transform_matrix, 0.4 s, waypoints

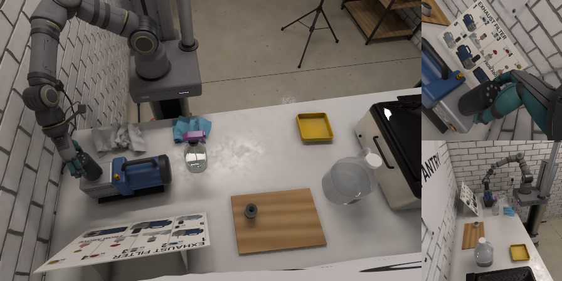R 488 -222 229, -1 -1 -100, 99 17 -1, 70, tips 12 -1 105, 18 81 105, 4 81 105. Base. Camera 879 139 923, -51 6 -86, 14 99 -2
matrix: -0.169 0.986 -0.010 0.488 0.986 0.169 -0.007 -0.222 -0.005 -0.011 -1.000 0.229; gripper: 0.070; thumb: 0.012 -0.001 0.105; index: 0.018 0.081 0.105; middle: 0.004 0.081 0.105
base: 0.000 0.000 0.000

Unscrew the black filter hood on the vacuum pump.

matrix: 0.646 0.763 -0.004 0.490 0.763 -0.646 0.003 -0.222 0.000 -0.005 -1.000 0.229; gripper: 0.069; thumb: 0.012 -0.002 0.105; index: 0.017 0.079 0.105; middle: 0.003 0.080 0.105
base: 0.001 0.000 -0.001
